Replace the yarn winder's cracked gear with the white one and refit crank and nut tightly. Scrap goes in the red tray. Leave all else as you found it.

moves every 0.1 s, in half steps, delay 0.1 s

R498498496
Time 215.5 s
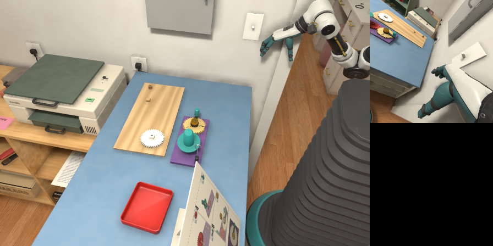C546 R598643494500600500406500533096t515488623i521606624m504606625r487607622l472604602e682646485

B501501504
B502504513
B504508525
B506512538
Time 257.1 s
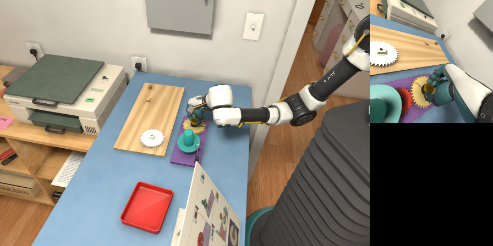C546 R513681434498600502446497584023t515528625i524566626m506566626r490540566l479539560e605654423

R503496500500472500500t501513496m500495498l501500497
R503496500502454501500r500500497l501501497
R502496501502428501500t500512497r500500497
R502496501500404500500l500500498
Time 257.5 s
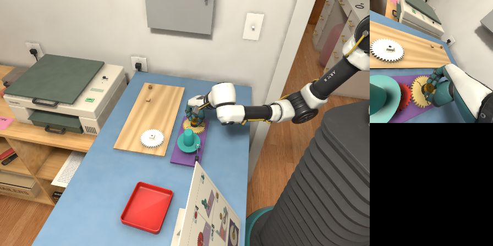C546 R513681434498600502431497573022t516529624i524565626m507566625r490540563l479539557e609655428

R502496501500388500500r500500497l500500498
R502496501500384500500
R500496500499392502500r500501497l500501498
R500496500497400500500
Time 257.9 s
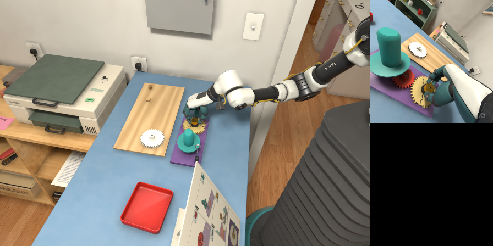C546 R513681434497600501401497510021t516529624i524565626m507566625r490540559l479540554e616647453

R500496500498406499500
R498496499500412500500r500501498l500501498
R497498500500416500500
R497496500498418499500
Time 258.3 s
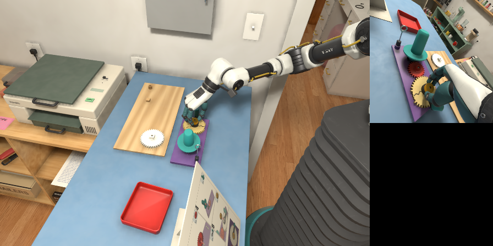C546 R513681434497600499416497447021t516529624i524565626m507566625r490541557l478541552e611631471

R497496500498416499500t499512497r499502499
R497496500498412499500
R497498500500406500500
R497498498500396500500
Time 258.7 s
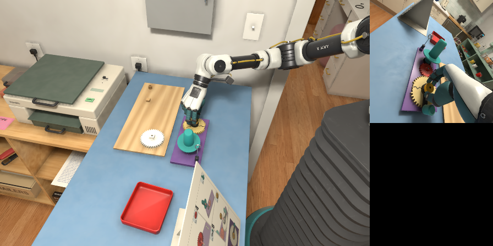C546 R513681435499600497459497409021t516529624i524565626m507566625r490543556l478541551e600629468

R498498496500398500500
R498496496498414499500t499511497i498492497
R499496494498442499500
R501496496501470498500
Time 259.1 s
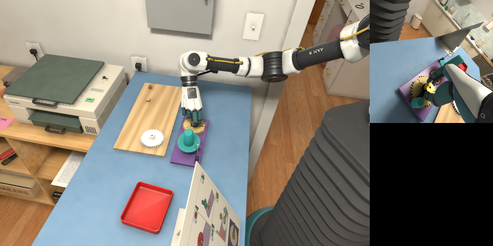C546 R513681435500600496523496403021t516530624i524566626m507566625r490543556l478541551e582630451

R501496496
hold
hold
R500494497500514500500t499506498i499496499m500497499
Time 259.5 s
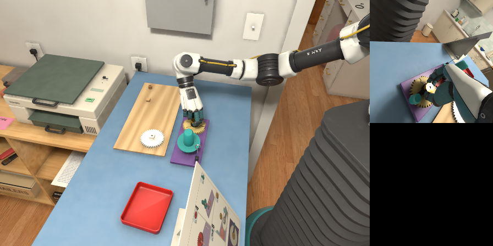C546 R513681435501600497536497407021t516529624i524566625m507566625r490543556l478541551e578630447

R500492497500532500500t500501500i500499500m500499500
R501486498500564500500t500498500i500502500m500502500
R503480500500592500500t500496500i500504500m500504500
R504480501500602500500
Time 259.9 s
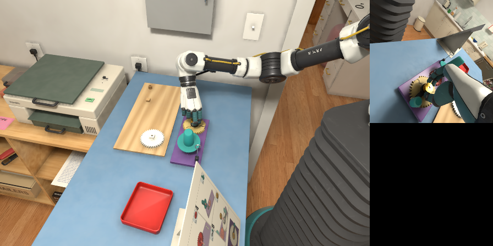C546 R512680434500600497515497401024t516528624i524567625m507566625r490543556l478541551e584630454

R506484499499600502500
R505490496497592500500t500498500r500498504l500499504
R503494495497588500500r500499503l500499503
R502498494499582502500r500498507l501498506
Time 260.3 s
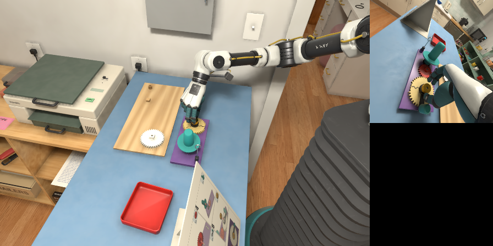C546 R513678435499600498449498414030t516525624i524570625m507570625r490543556l478541551e602626471

R502498494499580502500t499499500r500499504l500500503
R503498495499580502500r500500504l500500503
R502498497500586500500r500500502l500500502
R501498498502594501500r500500502
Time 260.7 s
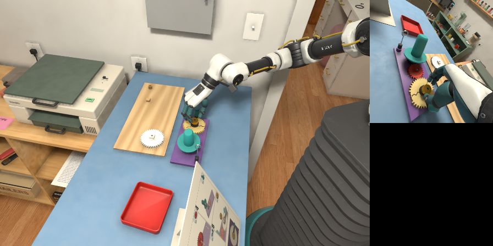C546 R513677434497600498411496455032t515523624i524570625m507570625r490541563l478540557e612630472

R500498497503602500500r500500502
R500498497503608500500r500500502l501500501
R501500496501610498500
R501504496501612498500r500499501
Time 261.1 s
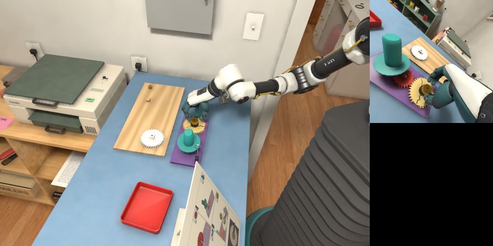C546 R513677434496600500402496520032t515523624i524570625m507570625r490541565l478540558e615647452

R501508496502606497500
R501514496504586498500l500499501
R501516496504560498500
R502510497501532498500
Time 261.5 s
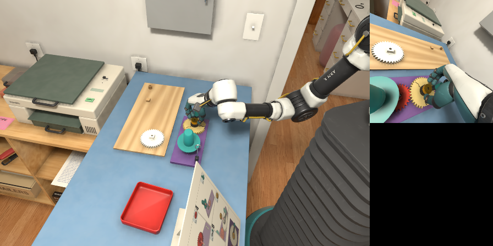C546 R513679434497600502438497579032t515523624i524570625m507570625r490540566l479539559e607654426

hold
hold
hold
hold
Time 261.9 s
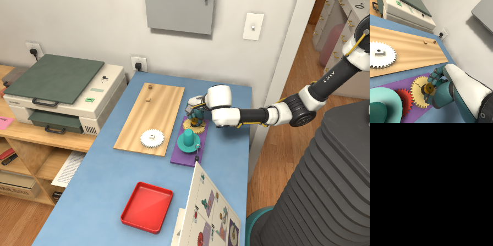C546 R513681434498600503450497587032t515523624i524570625m507570625r490540566l478539560e604654422

R501498498500498500500t500508500i500495500m500495500
R501498498500496500500t500510500
R501498498500494500500t500504500i500495500
R501496498500492500500t500498500m499500500
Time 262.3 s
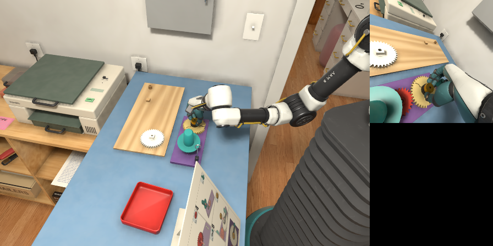C546 R513681434498600502449497586024t515528624i524567625m507567625r490540566l478539560e604654422

R501496498500490500500t501504498i499498499m499497499r500500499l501501499
R501498498502484501500t501510497i499496498m500495498r500500497l501501498
R503496500502468501500t501514497i499494499m500494498l501500497
R503496500500446500500i499494499r500500497l501500497
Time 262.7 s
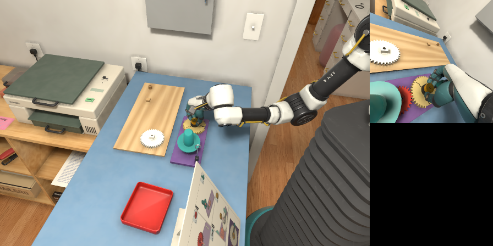C546 R513681434498600503441496581022t515529624i524566625m506566625r490540565l479539558e606655424

R502496501500418500500t500512497r500500497
R500496503500396500500r500500497l501500498
R502496501500386500500r500500497l500500498
R500496500499386502500
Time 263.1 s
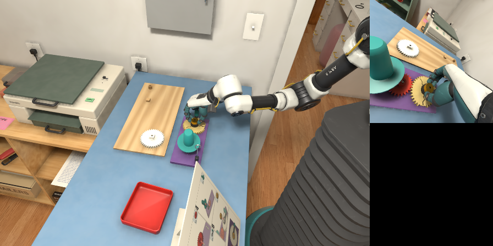C546 R513681434497600502410497543021t516529624i523566625m506565625r490540562l479539556e614652440

R500496500499394502500r500501497l500500498
R500496500499402502500
R498498499498406499500r500501498l500501498
R498498499498412499500
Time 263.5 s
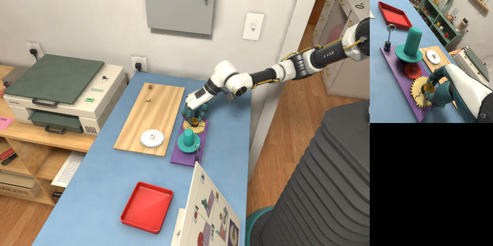C546 R513681434497600499407497463021t516529624i523566625m506565625r490541558l479539553e615637466

R497498500498418499500t499511497r500501498
R497498500500418500500
R498498499500414500500r500501499l500501499
R498498499500410500500
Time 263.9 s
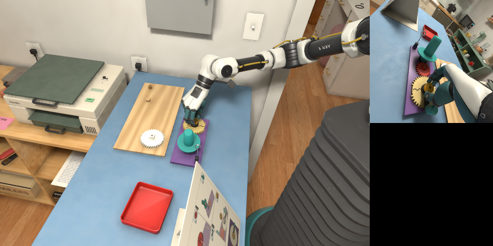C546 R513681435498600498443497418021t516529624i523566625m506565625r490541557l478540552e606628471

R496498499498402499500
R497498498498394499500t498511497r499501499
R498496496498402499500
R499496494500422500500
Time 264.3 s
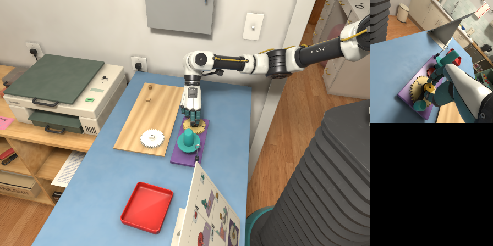C546 R513681435500600496507496400021t515529624i524566625m506566625r490542556l478541551e589631458

R501494496501450498500
R501492496501476498500
R501486496
R501480496
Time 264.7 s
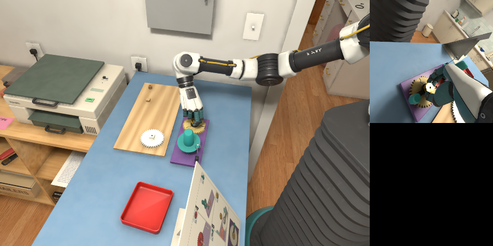C546 R513680434501600496537496407021t515529624i524566625m506566625r489542556l478541551e578630447

R502480497
R502486497
hold
hold
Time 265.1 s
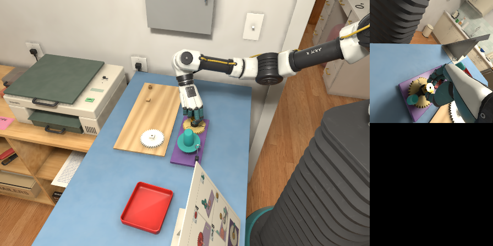C546 R513678434501600497537496407021t513530624i524566625m506566625r489542556l478541551e578629448

hold
hold
Rt502511497m500494498r500501500
R504494498
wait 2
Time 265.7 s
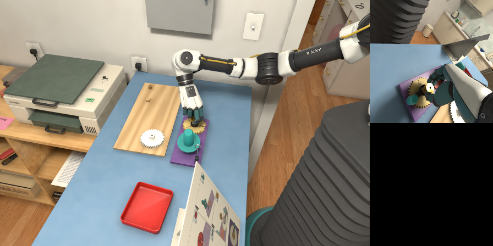C546 R513678434501600497537496407021t514529624i524566625m506566625r490543556l478541551e578629448

R503494500500502500500
R503478502500512500500
R503462507502526501500
R503452517502540501500
R503452527500550500500
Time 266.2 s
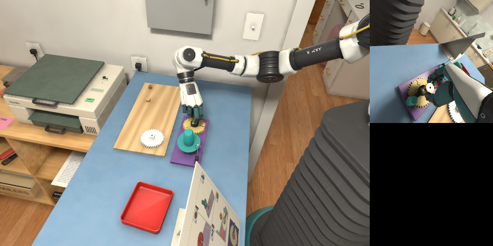C546 R513675435501600497529497404021t514529624i524566625m506566625r490543556l478541551e580628452

R502460538500554500500
R499470546500558500500
R498486550499558502500
R499500553499556502500
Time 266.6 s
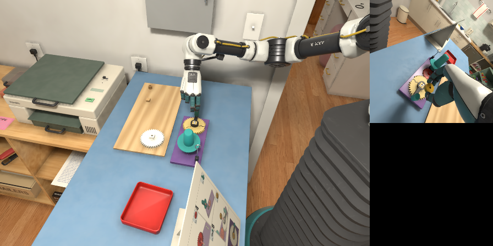C546 R512667442500600498492498400021t514529624i524566625m506566625r490543556l478541551e590622468

R499518556499556502500
R499532553499556502500
R498550545499556502500
R498564538500556500500
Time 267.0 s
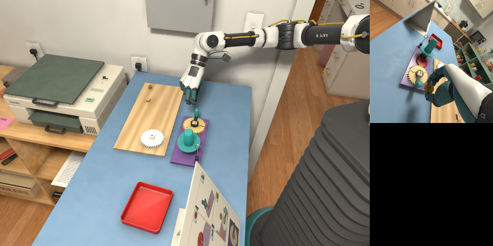C546 R512671453499600497455497411021t514529624i524566625m506566625r490543556l478541551e600612480

R500576524500552500500
R501578513500542500500t502511497
R502562504502526501500
R500542500
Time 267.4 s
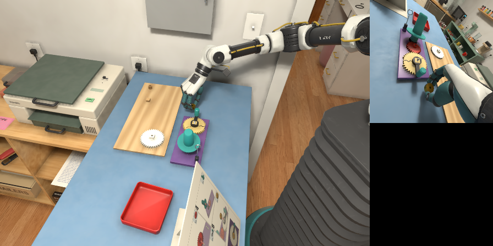C546 R511685459498600497427497432021t514529624i524566625m506566625r490543556l478541551e606617480

R501520498
hold
hold
hold
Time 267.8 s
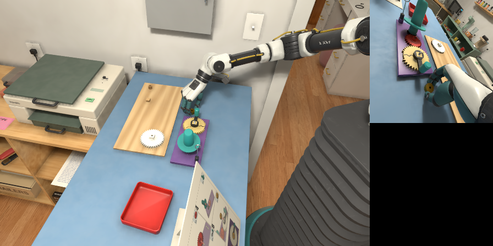C546 R511691460498600498424497436021t515529624i524566625m506566625r490543556l478541551e607622477

hold
Rt501505499i500497499m500497499
R501494498t500499500i500499500m500499500
Rt500498500i500502500m500502500
R500490497t500496500i500504500m500504500
R496474492499504502500t500491500i500510500m500510500r500499502l500500501
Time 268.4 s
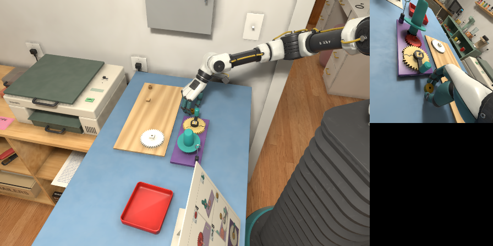C546 R511691460498600498424497435024t515527624i524566626m506566625r490543556l478541551e607622477

R488456486500510500500t500491500r500500504l500499504
R469444471501526498500m500505500r500499504l500499503
R452444454500542497500i500501500r501497504l501498505
R454450440500554497500r500497504l501500503
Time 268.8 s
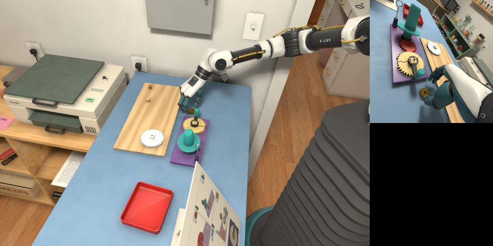C546 R508684457498600498419497442042t514519624i524576626m506576625r490543559l478540554e606620478

R468458435501558498500r500499504
R492468435501560498500r500501504l500500502
R514476436501560498500r500500502
R539486442501558498500r500500502
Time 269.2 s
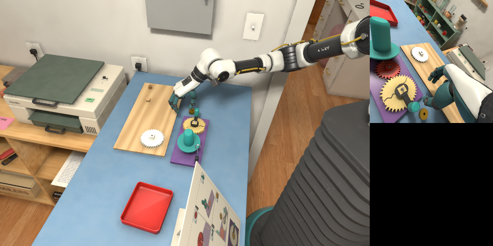C546 R502676445499600499403499477043t515518624i524576626m506576625r490540564l478540557e605632467

R553492449501554498500l501500501
R554496462501542498500
R543498477501528498500l501500501
R525500489501514498500
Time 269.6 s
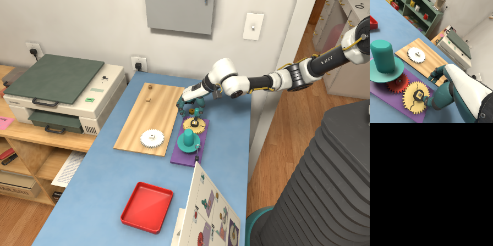C546 R510674435499600499401499513043t515518624i524575626m506576625r490540566l479540559e611644455

R511500495501506498500
hold
R500498497
hold
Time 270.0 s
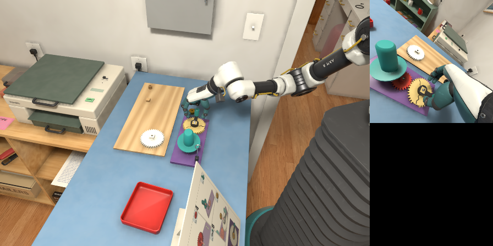C546 R514674434499600500402500520043t515518624i524575626m506576625r490540566l479539559e613646453

hold
hold
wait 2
R500498497
R498498496
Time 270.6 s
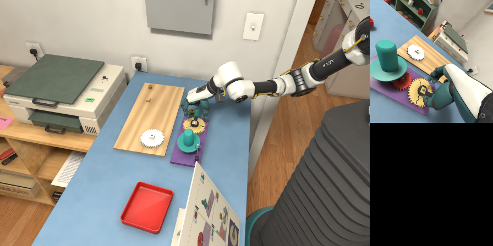C546 R513674434500600500402500520043t515518624i524575626m506576625r490540566l479539560e612646453

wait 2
R501498498
hold
R501506498
R503520500
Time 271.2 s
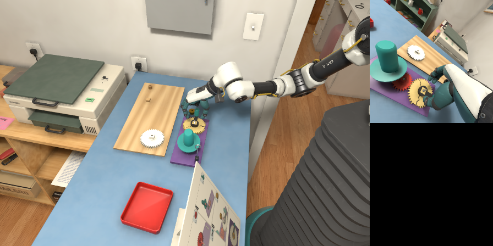C546 R513674434500600500402500520043t515518624i524575626m506576625r490540566l479539560e612646452

R503532500
R503536500
R501530498
R501526498
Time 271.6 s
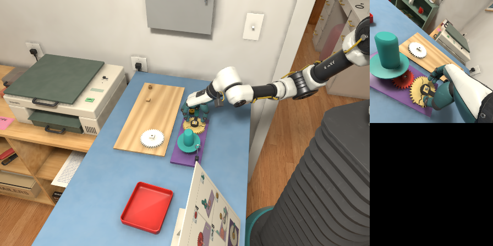C546 R513679434500600500402500520043t515518624i524575626m506576625r490540566l479539560e614648450

R501516498
R501506498
hold
hold
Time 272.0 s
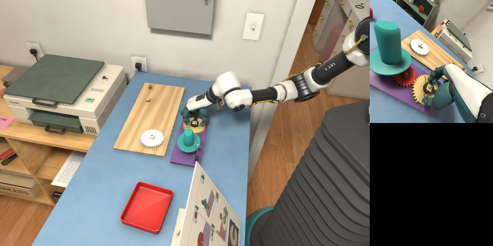C546 R514684434500600500402500520043t515518624i524575626m506576625r490540566l479539560e615649449

R500498497
hold
hold
hold
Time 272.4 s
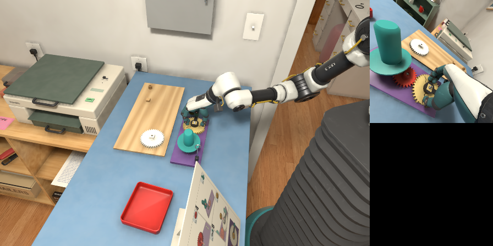C546 R513685434500600500402500520043t515518624i524575626m506576625r490540566l479539560e615649448

Rt500512500i500487500m500488500
hold
Rt500511500i500491500m500489500
Rt501500500m500499499
Rt501506498i499495498m500497498r500500499l500500499
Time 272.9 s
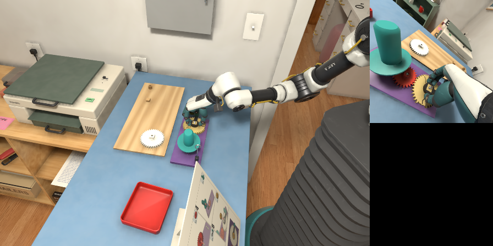C546 R513684434500600500402500520027t514525625i524567626m506567626r490540566l479539560e615649448

Rt501512496i499492497m500495497r500500497l500500497
Rt501515496i498491497m500493497
Rr500500497
R501488498t502514497r500500497l501501498
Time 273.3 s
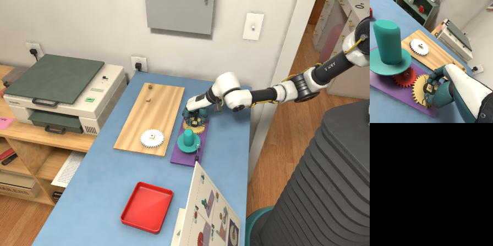C546 R513685434500600500402500520026t514525624i524567626m506567625r490540564l479540557e615649448

R501474498i499491498l501501498
R507464497r500500497l501501498
R517464493r500500497l500500498
R539476486501500498500
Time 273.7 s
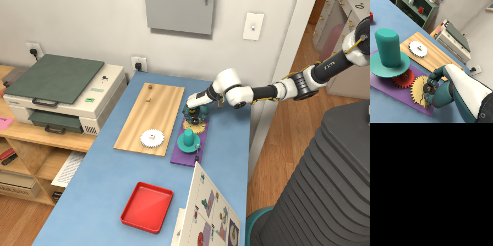C546 R514680434500600500402500520026t515525624i524566626m506567625r490540560l479541554e614648450

R569492475r500501497l500500498
R591510469
R602528467
R587540471r499501499l500501499
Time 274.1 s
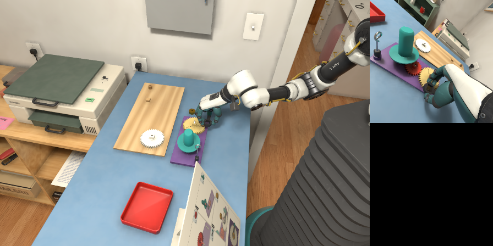C546 R528680430500600500402500520026t515525624i524566626m506566625r490541557l479541552e624649452

R562546478
R535544486
R515536493r500501499
R502524497
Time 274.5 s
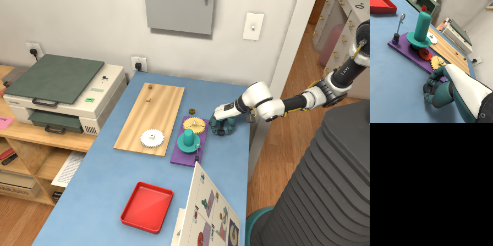C546 R540689426500600500402500520026t515525624i524566626m506566625r490542557l478542552e639652446

hold
hold
R500498497
hold
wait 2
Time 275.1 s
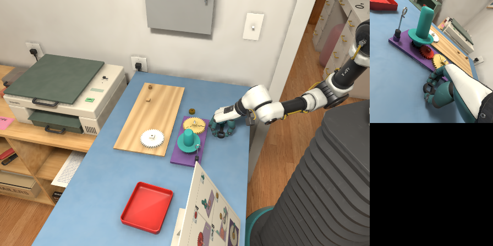C546 R540691426500600500402500520026t515525624i524566626m506566625r490542556l478542551e640652444

hold
hold
R497498498
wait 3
Rt501507498i499495499m500497499
R500496497t500501500i500500501m500499500
Rt500498500i500502500m500502500
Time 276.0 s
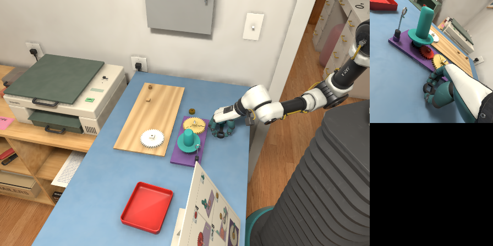C546 R540691426500600500402500520026t515525624i524566626m506566625r490542556l478542551e640652444

R500492497t500496500i500504500m500505500
R498478499500504503500t500493500i500510499m500509500r500499502l500499502
R497464498501510506500r500497503l500498504
R493464500501526513500t501497500i499505499m500504500r500499506l500499503
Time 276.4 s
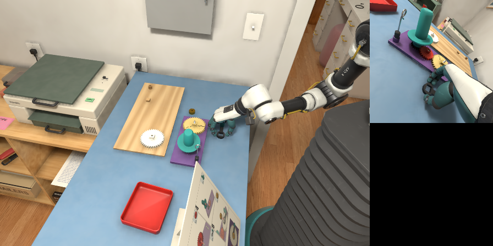C546 R539690426500600500402500521036t514521624i524571626m506571625r490542557l478541552e640652444

R486474502502542518500r500499504l501498503
R482482504501552523500r500500503l501498503
R482484504500552524500r500500502
R482484504497552525500r500500502l500500502
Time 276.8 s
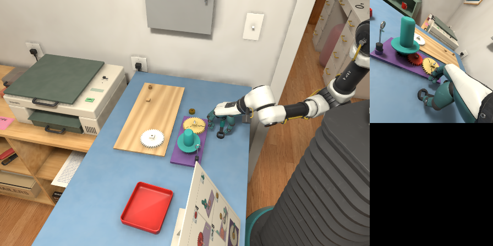C546 R537684427488599502411489544043t515518624i523576625m507575625r490540562l479539556e640655435

R482484504494552525500r500500502
R482484504491552526500r500500502l500500501
R482484504490550527500r500500502l501500501
R482482504487550528500
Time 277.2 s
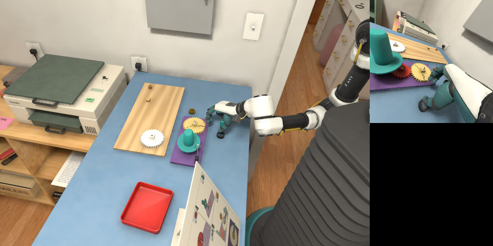C546 R533681429472596505436478573043t515518624i523576625m507575625r490540565l478538558e639658424

R482484504486550527500l500501501
R482484504483548527500
R482484504482548529500
R482484504479546529500
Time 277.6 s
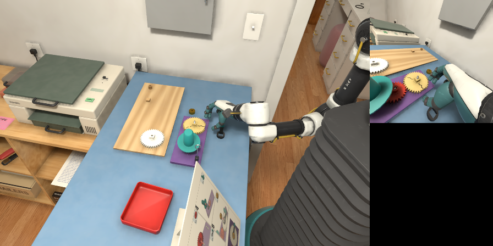C546 R528678430456590508470477592043t515518624i523576625m507575625r490540566l478539559e634659417

R482484504477544528500
R482484504477542528500
R485486504479538527500
R489488502483528520500
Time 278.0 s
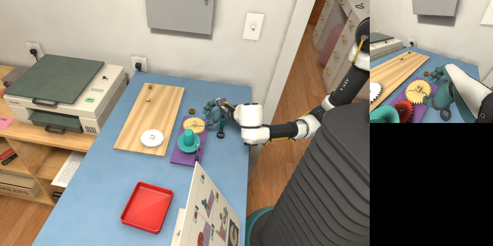C546 R525675431444582510500487599043t515518624i523576625m507575625r490540566l478539560e627659414

R493492500488518514500
R497494500493508507500
hold
R501496498
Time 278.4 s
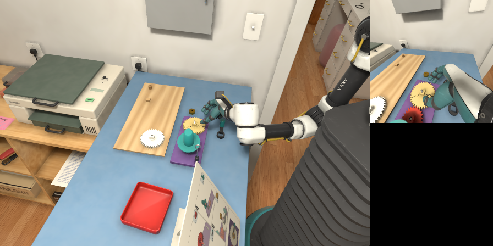C546 R522673432435575512519500598043t515518624i523576625m507575625r490540566l478539560e624659413

hold
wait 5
Rt500499500i500501501
Rt500493501i499509502m499491497
Rt500483501i496519501m498475480
